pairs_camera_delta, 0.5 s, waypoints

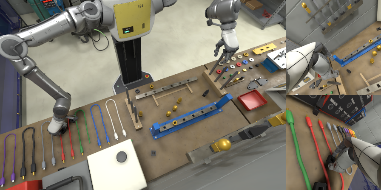R -522 231 911, -18 36 92, -54 74 -40, 12, tips 15 30 134, 16 70 135, 7 47 72, -11 44 64. L 413 -200 762, 0 47 88, -38 -82 44, 24, tips 14 -22 134, 16 -79 135, 7 -47 80, -11 -44 71. Base. Camera 1727, 0 -47 -88

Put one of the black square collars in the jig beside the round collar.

R: position x=+34 y=-26 z=-54 rotation rx=+0.0 ry=+0.2 rz=-0.8 grip=-12 thumb thumb_x=+1 thumb_y=+12 thumb_z=-3 index index_x=+2 index_y=-12 index_z=-4 middle middle_x=+0 middle_y=+2 middle_z=-4 ring ring_x=+0 ring_y=+1 ring_z=-3 | L: position x=+0 y=+0 z=+0 rotation rx=+0.0 ry=-0.1 rz=+0.0 grip=+1 thumb thumb_x=+0 thumb_y=+0 thumb_z=+0 index index_x=+0 index_y=+0 index_z=+0 middle middle_x=+0 middle_y=-1 middle_z=+0 ring ring_x=+0 ring_y=+0 ring_z=+0 | base forward=+0 left=+0 turn_left=+0.0
